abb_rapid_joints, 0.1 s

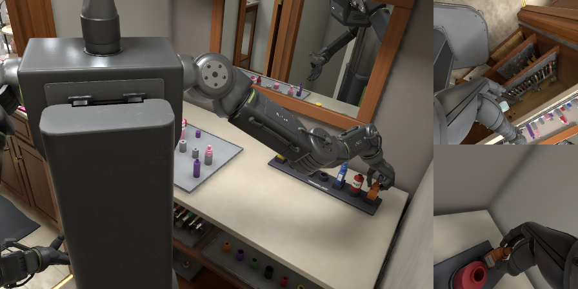R joints -32 49 52 56 21 -65 69, 75 -806 903, 0 1 -100, -47 -88 -1, 23, tips 12 20 104, 20 56 105, 5 56 105, -8 34 49, -18 34 44. L joints -54 7 2 96 107 -50 55, 146 114 815, 64 -73 22, -5 25 97, 81, tips 13 10 103, 18 -89 104, 3 -90 105, -11 -90 102, -24 -88 86. Torso joints 848. Base. Camera -620 -2 1621, 78 -28 -56, -28 -96 8
T_ROB_R: MoveAbsJ [-32.3,49.1,52.3,56.2,20.8,-64.6,69.3], vmax, fine, tool0;
T_ROB_R: g_MoveTo 23.4;
T_ROB_R: Set_thumb [11.8,20.2,104.4];
T_ROB_R: Set_index [20.1,56.5,105.5];
T_ROB_R: Set_middle [4.8,56.0,105.1];
T_ROB_R: Set_ring [-7.7,33.9,48.6];
T_ROB_R: Set_little [-18.4,34.1,44.0];
T_ROB_L: MoveAbsJ [-53.8,7.1,2.2,96.4,106.8,-49.6,55.1], vmax, fine, tool0;
T_ROB_L: g_MoveTo 80.6;
T_ROB_L: Set_thumb [12.7,10.3,103.3];
T_ROB_L: Set_index [17.7,-89.0,104.3];
T_ROB_L: Set_middle [3.3,-89.5,105.3];
T_ROB_L: Set_ring [-10.5,-90.1,102.1];
T_ROB_L: Set_little [-23.6,-87.9,85.7];
Set_torso [848.2];
Set_base [0.0,0.0,0.0];

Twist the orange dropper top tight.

T_ROB_R: MoveAbsJ [-42.5,45.9,56.7,59.5,39.8,-46.9,36.4], vmax, fine, tool0;
T_ROB_R: g_MoveTo 30.8;
T_ROB_R: Set_thumb [12.8,18.2,104.4];
T_ROB_R: Set_index [20.0,60.3,105.5];
T_ROB_R: Set_middle [4.7,59.6,105.0];
T_ROB_R: Set_ring [-8.7,34.9,52.6];
T_ROB_R: Set_little [-18.4,34.1,47.0];
T_ROB_L: MoveAbsJ [-53.8,7.1,2.2,96.4,106.7,-49.6,55.1], vmax, fine, tool0;
Set_base [-0.1,0.0,0.0];
